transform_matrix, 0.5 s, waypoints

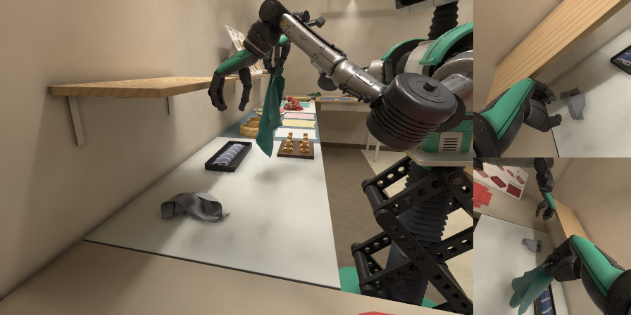R 489 -30 395, 9 15 -98, 49 86 17, 0, tips 15 38 125, 23 50 126, 3 51 126, -13 47 122, -27 49 110. L 561 267 314, 0 -1 -100, -100 0 0, 32, tips 15 -23 124, 21 -70 125, 4 -70 125, -13 -70 121, -28 -73 109. Base. Camera 377 911 406, 25 -91 -33, -97 -26 0
right matrix: -0.870 0.485 0.089 0.489 0.493 0.857 0.150 -0.030 -0.003 0.175 -0.985 0.395; gripper: 0.000; thumb: 0.015 0.038 0.125; index: 0.023 0.050 0.126; middle: 0.003 0.051 0.126; ring: -0.013 0.047 0.122; little: -0.027 0.049 0.110
left matrix: 0.002 -1.000 0.001 0.561 -1.000 -0.002 -0.007 0.267 0.007 -0.001 -1.000 0.314; gripper: 0.032; thumb: 0.015 -0.023 0.124; index: 0.021 -0.070 0.125; middle: 0.004 -0.070 0.125; ring: -0.013 -0.070 0.121; little: -0.028 -0.073 0.109
base: 0.000 0.000 0.000

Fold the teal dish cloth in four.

right matrix: -0.963 0.266 0.045 0.486 0.270 0.949 0.165 -0.037 0.001 0.171 -0.985 0.395; thumb: 0.017 0.061 0.116; index: 0.020 0.038 0.121; middle: 0.005 0.045 0.122; ring: -0.013 0.047 0.121; little: -0.028 0.050 0.110
left matrix: 0.001 -1.000 0.008 0.561 -1.000 -0.001 -0.006 0.267 0.006 -0.008 -1.000 0.314; middle: 0.004 -0.071 0.125; little: -0.028 -0.072 0.109
